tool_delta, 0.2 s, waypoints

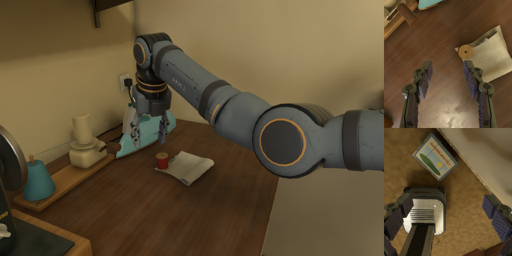R 592 427 723, 0 100 0, 93 0 37, 106. L -102 294 605, -12 96 25, 89 0 45, 52. Camera 406, 0 40 92, 100 -1 0

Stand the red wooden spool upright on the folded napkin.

R500500500500500500500 L501495497499500502500
